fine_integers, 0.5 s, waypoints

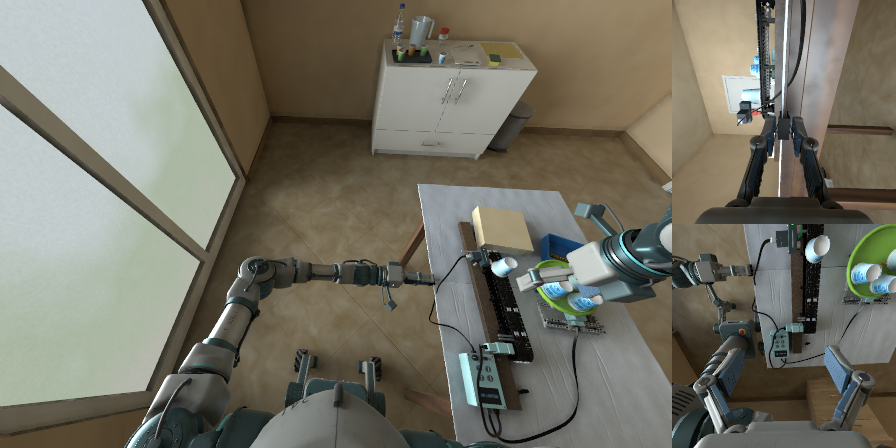R 362 -377 294, 0 0 -100, 0 -100 0, 96. L 470 -264 -4, 1 -100 0, 0 0 -100, 20. Base. Head 6 57. Camera 199 2 714, 53 6 -84, 10 -100 0
36219,-37672,29380,-31399,-1,28,9600,46977,-26369,-411,-135,22162,-22212,2049,0,0,0,979,10007

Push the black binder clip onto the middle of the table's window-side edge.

36229,-37680,29376,-31392,0,31,9600,47010,-27639,-484,-127,22189,-22183,0,1,-3,0,975,10002
